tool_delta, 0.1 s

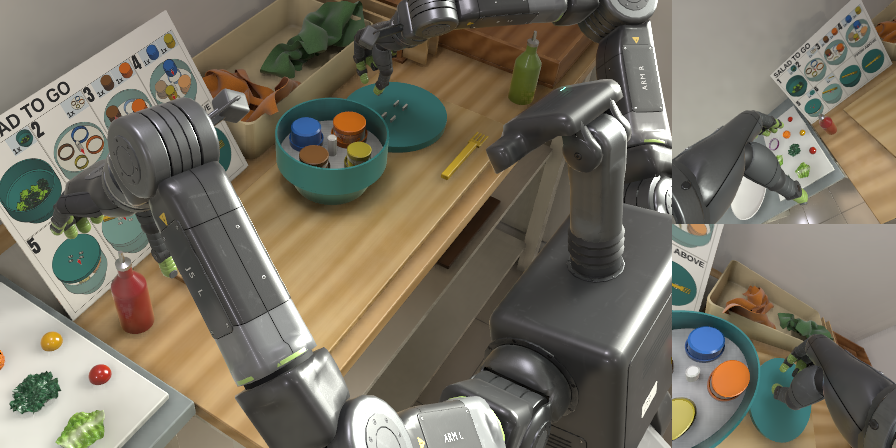R 79 814 1139, -1 100 2, -59 -2 81, 11, tips 15 29 124, 15 66 126, 6 43 74, -10 40 66, -21 39 59. L -207 629 585, 0 100 0, 80 0 -60, 96, tips 15 12 123, 21 -106 124, 4 -106 125, -13 -107 122, -28 -104 102. Base. Camera 962, 2 71 70, 100 -2 0

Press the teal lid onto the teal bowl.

R450517504502500481499t500500501i500499500m500500500r500500500l500500500 L500501500 B500500500
